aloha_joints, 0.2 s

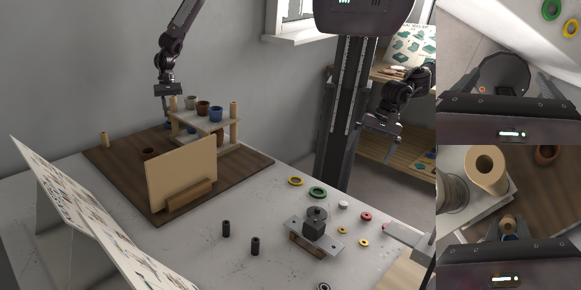R joints 40 92 -105 71 -12 33 45, 252 -631 807, 26 22 -94, 66 -75 1, 27. L joints -42 32 -27 124 -5 -56 49, 213 114 788, 22 -19 -96, 5 -98 20, 110. Torso joints 816. Base. Camera 1225 82 1322, -78 -40 -49, -45 89 -1
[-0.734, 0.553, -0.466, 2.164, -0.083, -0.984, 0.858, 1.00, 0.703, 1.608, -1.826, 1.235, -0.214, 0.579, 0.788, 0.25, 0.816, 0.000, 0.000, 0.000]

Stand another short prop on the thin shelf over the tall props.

[-0.731, 0.552, -0.468, 2.160, -0.081, -0.983, 0.857, 1.00, 0.790, 1.709, -1.800, 1.323, -0.355, 0.576, 0.712, 0.19, 0.817, 0.000, 0.000, 0.000]
